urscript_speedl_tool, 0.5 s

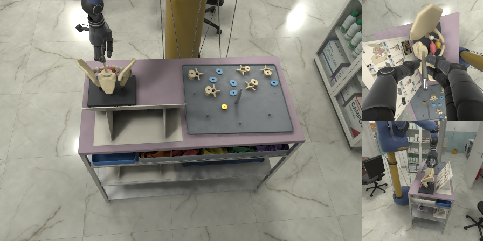R -266 975 879, 0 100 0, 17 0 98, 12, tips 0 -18 176, 15 17 178, -15 16 178. Base. Camera 2159, 5 86 51, 100 -6 0

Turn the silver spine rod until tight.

speedl(in_tool([0.004, 0.012, 0.001, 0.00, 0.00, -1.80]), a=5)
rq_move(235)
set_thumb([0.000, 0.000, 0.000])
set_index([0.000, 0.000, 0.000])
set_middle([0.000, 0.000, 0.000])
set_base([0.000, 0.000, 0.000])
